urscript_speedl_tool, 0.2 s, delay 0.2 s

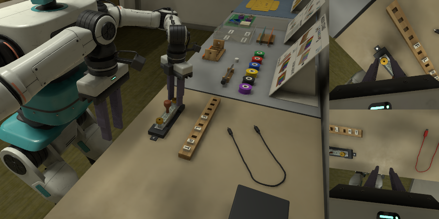R -133 425 520, 0 100 0, -42 1 -91, 39. L 39 560 867, 0 100 -1, 60 0 -80, 41. Base. Camera 613, 0 57 82, 100 0 0

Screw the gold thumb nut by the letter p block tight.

speedl(in_tool([0.000, 0.000, 0.000, 0.00, 0.00, 0.00]), a=5) # right
rq_move(177) # right
speedl(in_tool([0.002, 0.001, 0.000, -0.01, -0.01, -1.20]), a=5) # left
rq_move(173) # left
set_base([0.000, 0.000, 0.00])
